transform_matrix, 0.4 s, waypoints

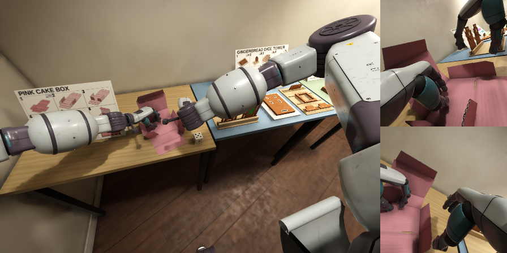R 668 -161 109, 31 -7 -95, 92 -23 32, 90, tips 21 2 154, 30 112 155, 6 113 155. L 742 -6 27, 13 -38 -92, -68 64 -36, 13, tips 22 -42 153, 30 -76 154, 6 -76 155. Base. Camera 148 -24 643, 62 -20 -76, -31 -95 0
right matrix: 0.238 0.920 0.312 0.668 0.971 -0.228 -0.071 -0.161 0.006 0.320 -0.947 0.109; gripper: 0.090; thumb: 0.021 0.002 0.154; index: 0.030 0.112 0.155; middle: 0.006 0.113 0.155
left matrix: -0.720 -0.682 0.130 0.742 -0.672 0.637 -0.378 -0.006 0.175 -0.359 -0.917 0.027; gripper: 0.013; thumb: 0.022 -0.042 0.153; index: 0.030 -0.076 0.154; middle: 0.006 -0.076 0.155
base: 0.000 0.000 0.000

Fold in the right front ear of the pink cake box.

right matrix: 0.127 0.876 0.465 0.676 0.992 -0.113 -0.058 -0.171 0.001 0.469 -0.883 0.076; gripper: 0.083; thumb: 0.021 0.006 0.154; index: 0.030 0.111 0.155; middle: 0.006 0.110 0.155
left matrix: -0.717 -0.685 0.127 0.742 -0.674 0.635 -0.377 -0.005 0.177 -0.356 -0.918 0.016; gripper: 0.032; thumb: 0.020 -0.023 0.156; index: 0.030 -0.075 0.155
